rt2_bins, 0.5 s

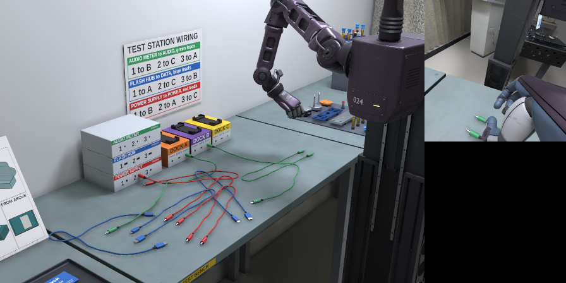R -32 -397 1001, -45 -6 -89, -8 100 -3, 7, tips 15 25 90, 15 53 91, 6 37 62, -9 34 56, -18 33 49. Base. Camera 1411 846 1642, -60 -71 -37, -77 64 1

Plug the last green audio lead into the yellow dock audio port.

0 129 133 129 131 127 121 233 128 128 128 128 128 128 128 128 128 128 128 128 128 128 128 128 128 128
